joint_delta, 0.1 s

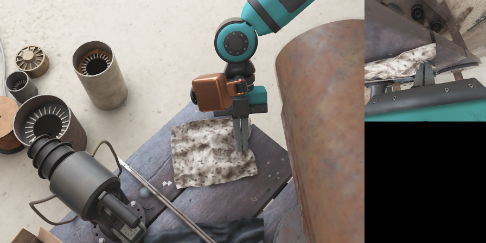R joints 60 51 65 54 53 -93, 721 -867 617, 72 4 -69, -5 100 0, 2. Camera 1113 -912 1555, -43 -8 -90, 0 100 -9

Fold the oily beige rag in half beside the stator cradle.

R500502499499500500501
